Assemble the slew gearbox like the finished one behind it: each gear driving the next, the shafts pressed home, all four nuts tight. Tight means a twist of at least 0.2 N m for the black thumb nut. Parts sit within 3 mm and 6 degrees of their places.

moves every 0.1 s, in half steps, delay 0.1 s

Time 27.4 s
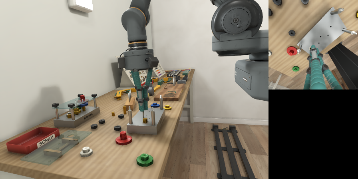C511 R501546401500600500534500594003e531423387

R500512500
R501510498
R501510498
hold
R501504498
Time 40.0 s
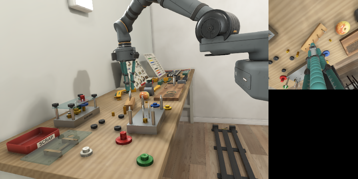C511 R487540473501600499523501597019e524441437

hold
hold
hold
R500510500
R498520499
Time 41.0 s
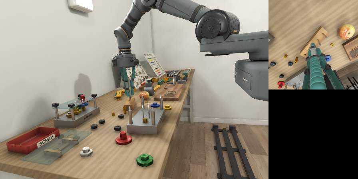C511 R486548475500600500523500597019e522445439

hold
hold
R500500500500500500481
hold
hold
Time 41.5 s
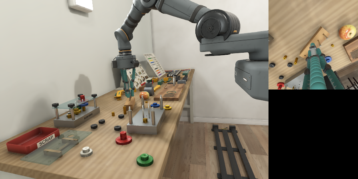C511 R486549475500600500523500597018e522445439

hold
hold
hold
hold
hold
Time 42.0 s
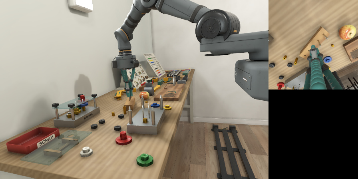C511 R486549475500600500523500597004e522445439

R500478500
R500454500
R502428496
R504412488
R511424458498502499500
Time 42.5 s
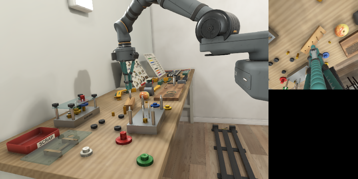C511 R486537474500600500523500597004e524441437

R519446426499504497500
R524470409501504498500
R526484401e519458417
R527490399498504499500
R528490397
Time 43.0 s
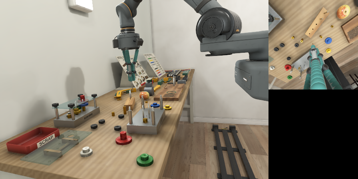C511 R492526453499600501526500597003e531427420

R530490398497504496500
R529492400497504496500
R527492399499504497500
R528494402
R526516410
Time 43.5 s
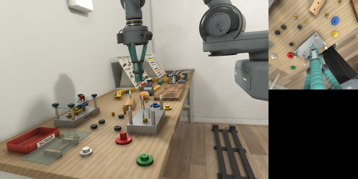C511 R500524425499600501530499595004e540418399

R520542425
R510566456
R503578486
R500562500
R502538501499502502500
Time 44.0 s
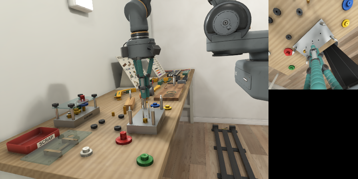C511 R504540412501600500530500595003e535420393

R502516501
R500504500
hold
hold
hold
R500502500
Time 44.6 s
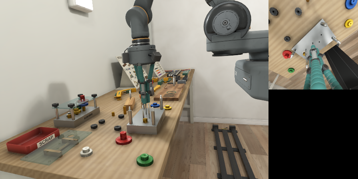C511 R504542412500600500531500595004e534421394

R500506500
R500508500
R500508500
R500508500
R500506500
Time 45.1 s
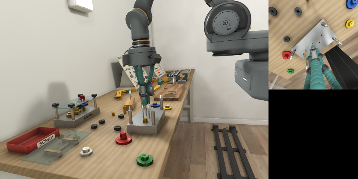C511 R504544412500600500531500595004e533422395

R500504500
hold
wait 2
R500504500
R500510500
R500514500
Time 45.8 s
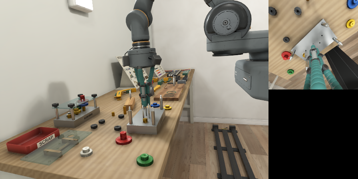C511 R504545412500600500531500595004e532422395

R500514500
R500512500
R500512500
R500514500
R500510500
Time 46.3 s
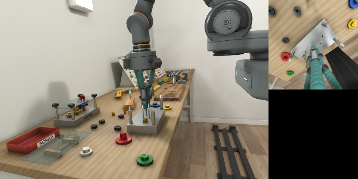C511 R504547412500600500531500595004e530423396

R500504500
R500500500
R500498500
hold
hold
R500498500500500500510
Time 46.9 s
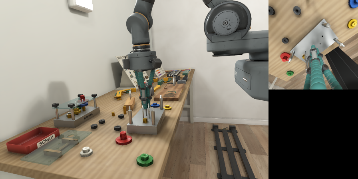C511 R504547412500600500531500595004e530423396

R500498500500500500508
hold
hold
R500488500
R500468500
